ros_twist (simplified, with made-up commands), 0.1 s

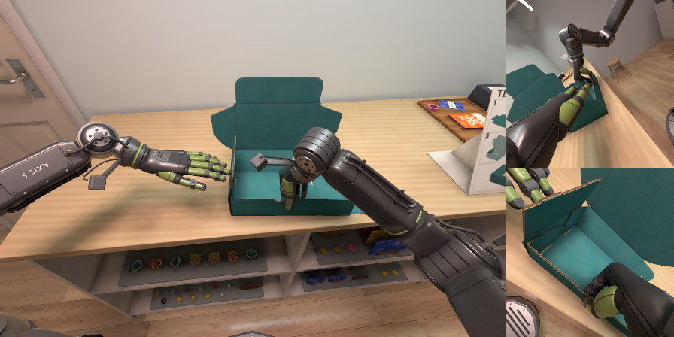R 450 -2 904, -29 -7 -96, 91 29 -29, 0, tips 16 38 124, 21 51 126, 4 51 126, -12 48 120, -27 48 109. L 411 240 939, 5 -29 -96, -29 91 -29, 30, tips 55 -103 75, 27 -143 97, 5 -153 102, -18 -145 97, -39 -122 85. Base. Head 12 46. Camera 100 19 1382, 68 14 -72, 20 -98 0

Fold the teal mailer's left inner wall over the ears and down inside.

right_twist: {linear: {x: 0.000, y: 0.000, z: 0.000}, angular: {x: 0.00, y: 0.00, z: 0.00}}
right_gripper: {position: 0.000}
right_thumb: {thumb_x: 0.000, thumb_y: 0.000, thumb_z: 0.000}
right_index: {index_x: 0.000, index_y: 0.000, index_z: 0.000}
right_middle: {middle_x: 0.000, middle_y: 0.000, middle_z: 0.000}
right_ring: {ring_x: 0.000, ring_y: 0.000, ring_z: 0.000}
right_little: {little_x: 0.000, little_y: 0.000, little_z: 0.000}
left_twist: {linear: {x: 0.007, y: -0.019, z: -0.006}, angular: {x: 0.03, y: 0.00, z: -0.07}}
left_gripper: {position: 0.030}
left_thumb: {thumb_x: 0.000, thumb_y: 0.000, thumb_z: 0.000}
left_index: {index_x: 0.000, index_y: 0.000, index_z: 0.000}
left_middle: {middle_x: 0.000, middle_y: 0.000, middle_z: 0.000}
left_ring: {ring_x: 0.000, ring_y: 0.000, ring_z: 0.000}
left_little: {little_x: 0.000, little_y: 0.000, little_z: 0.000}
cmd_vel: {linear: {x: 0.000, y: 0.000}, angular: {z: 0.00}}
head: {pan: 0.00, tilt: 0.00}
